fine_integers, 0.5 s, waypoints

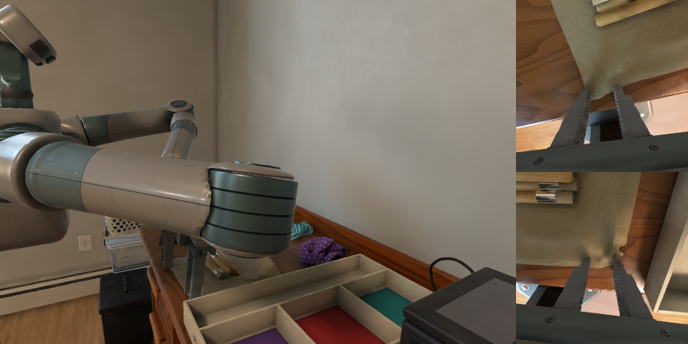R 365 -259 15, -12 0 -99, -10 -100 1, 36. L 357 -69 16, -8 0 -100, -14 -99 1, 36. Base. Camera 158 -876 423, 52 84 -18, 85 -52 2
36509,-25948,1533,31296,-1561,-1956,3595,35745,-6942,1612,31288,-2229,-1181,3648,0,0,0

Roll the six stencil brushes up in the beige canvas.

36396,-25900,1121,31297,-1560,-1958,3595,35698,-6926,1024,31288,-2227,-1183,3648,0,0,0
